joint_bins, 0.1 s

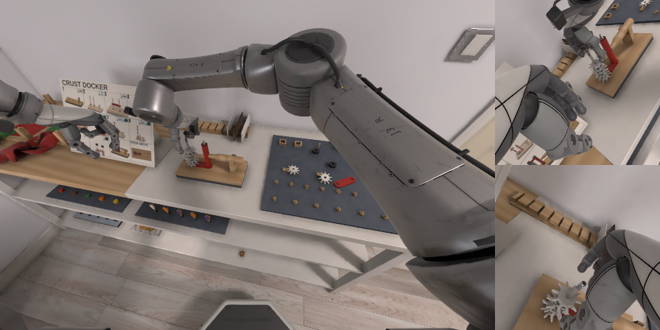R joints 108 6 -88 62 -107 78 -81, 629 222 135, 2 9 -100, 96 -28 -1, 45, tips 12 9 132, 16 93 134, 7 47 80, -11 43 71. L joints 117 107 -126 108 -55 43 145, 511 407 203, 0 0 -100, -78 62 0, 30, tips 15 -28 135, 26 -74 136, 7 -74 135, -11 -44 71. Torso joints 631. Base. Head 0 46. Camera 136 4 531, 70 0 -72, 0 -100 0

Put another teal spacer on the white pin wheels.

129 129 128 128 128 128 128 112 128 128 128 128 128 128 128 128 128 128 128 128 128 128 128 128 128 128 128 73 128 128 128 128 128 128 128 128 128 128 128 128 128 128 128 128 128 128
